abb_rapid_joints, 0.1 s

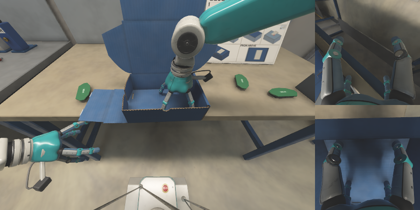R joints 72 24 -95 83 76 -64 -58, 419 -67 812, 0 0 -100, -73 69 0, 126, tips 0 -74 122, 74 0 122, 0 74 123, -73 0 123. L joints 0 60 -55 111 -159 16 -145, 293 252 747, 48 -52 -71, -70 26 -67, 126, tips 0 73 123, 73 0 123, 0 -72 123, -72 0 123. Torso joints 519. Base. Head 0 50. Camera 152 0 1109, 64 0 -77, 0 -100 0
T_ROB_R: MoveAbsJ [72.1,23.5,-94.7,83.2,75.9,-64.3,-58.5], vmax, fine, tool0;
T_ROB_R: g_MoveTo 126.1;
T_ROB_R: Set_thumb [0.0,-73.6,122.4];
T_ROB_R: Set_index [74.3,0.0,122.4];
T_ROB_R: Set_middle [0.0,73.6,122.7];
T_ROB_R: Set_ring [-72.7,0.0,123.1];
T_ROB_L: MoveAbsJ [-0.4,60.4,-55.2,110.9,-158.6,15.6,-144.6], vmax, fine, tool0;
T_ROB_L: g_MoveTo 126.1;
T_ROB_L: Set_thumb [0.0,72.5,123.1];
T_ROB_L: Set_index [72.9,0.0,122.9];
T_ROB_L: Set_middle [0.0,-72.4,123.4];
T_ROB_L: Set_ring [-72.4,0.0,123.1];
Set_torso [519.2];
Set_base [0.0,0.0,0.0];
Set_head [0.0,50.1];

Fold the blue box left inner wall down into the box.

T_ROB_R: MoveAbsJ [71.3,22.9,-95.2,82.1,75.5,-63.6,-58.8], vmax, fine, tool0;
T_ROB_R: g_MoveTo 118.5;
T_ROB_R: Set_thumb [0.0,-69.6,123.6];
T_ROB_R: Set_index [68.3,0.0,124.4];
T_ROB_R: Set_middle [0.0,69.6,123.7];
T_ROB_R: Set_ring [-72.6,0.0,123.8];
T_ROB_L: MoveAbsJ [-1.7,61.3,-53.0,114.1,-159.3,18.1,-143.9], vmax, fine, tool0;
T_ROB_L: Set_index [72.4,0.0,122.4];
T_ROB_L: Set_middle [0.0,-72.8,123.3];
T_ROB_L: Set_ring [-72.0,0.0,123.3];
